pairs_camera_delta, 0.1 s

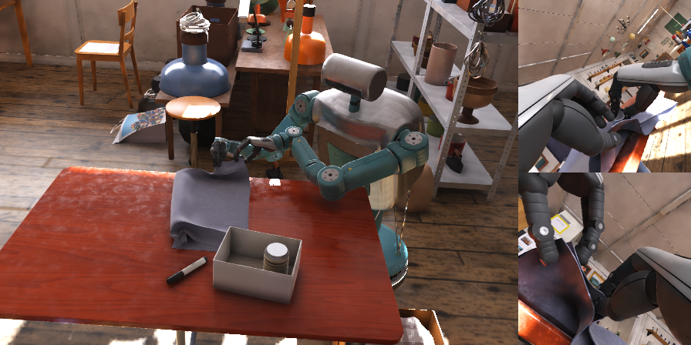R -150 -30 1744, -7 73 -67, 3 -67 -74, 0, tips 17 38 125, 21 49 125, 5 48 126. L -72 -46 1773, -68 73 8, 59 49 64, 18, tips 15 -30 124, 21 -63 126, 4 -63 125. Camera 1684, 5 -85 -52

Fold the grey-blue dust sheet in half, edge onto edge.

R: position x=+0 y=+0 z=+0 thumb thumb_x=+0 thumb_y=+16 thumb_z=-6 index index_x=-1 index_y=-8 index_z=-4 middle middle_x=+0 middle_y=-5 middle_z=-3 | L: grip=-12 thumb thumb_x=+0 thumb_y=-6 thumb_z=+0 index index_x=+0 index_y=+7 index_z=+0 middle middle_x=+0 middle_y=+5 middle_z=+0
